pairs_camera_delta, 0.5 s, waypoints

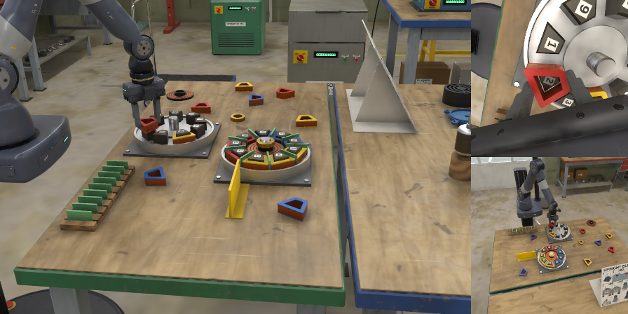R -258 -106 1533, 4 90 44, 84 -26 47, 52. Base. Camera 641, -3 -90 -43

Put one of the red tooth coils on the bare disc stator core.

position x=+1 y=+28 z=+13 rotation rx=-0.1 ry=-0.1 rz=+0.1 grip=-8 | base forward=+0 left=+0 turn_left=+0.0
